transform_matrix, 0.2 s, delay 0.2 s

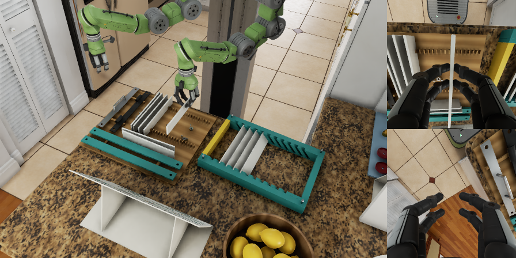R 433 -448 135, 0 0 -100, 53 85 0, 29, tips 18 -23 147, 18 23 147, -18 23 147, -18 -22 146. L 450 16 122, 1 4 -100, 0 100 4, 1, tips 18 9 146, 18 -8 147, -18 -9 146, -18 8 147. Base. Camera 1399 476 1053, -63 -28 -72, -44 90 3
right matrix: -0.849 0.528 0.003 0.433 0.528 0.849 0.001 -0.448 -0.002 0.002 -1.000 0.135; gripper: 0.029; thumb: 0.018 -0.023 0.147; index: 0.018 0.023 0.147; middle: -0.018 0.023 0.147; ring: -0.018 -0.022 0.146
left matrix: -1.000 0.000 0.009 0.450 0.000 0.999 0.044 0.016 -0.009 0.044 -0.999 0.122; gripper: 0.001; thumb: 0.018 0.009 0.146; index: 0.018 -0.008 0.147; middle: -0.018 -0.009 0.146; ring: -0.018 0.008 0.147
base: 0.000 0.000 0.000

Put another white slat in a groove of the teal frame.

right matrix: -0.849 0.529 0.003 0.433 0.529 0.849 0.000 -0.448 -0.003 0.002 -1.000 0.135; index: 0.018 0.023 0.146; middle: -0.018 0.023 0.146; ring: -0.018 -0.023 0.146
left matrix: -0.998 0.031 0.059 0.451 0.052 0.914 0.403 0.089 -0.041 0.405 -0.913 0.124; gripper: 0.000; thumb: 0.018 -0.004 0.140; index: 0.018 0.012 0.135; middle: -0.018 0.011 0.136; ring: -0.018 -0.012 0.136
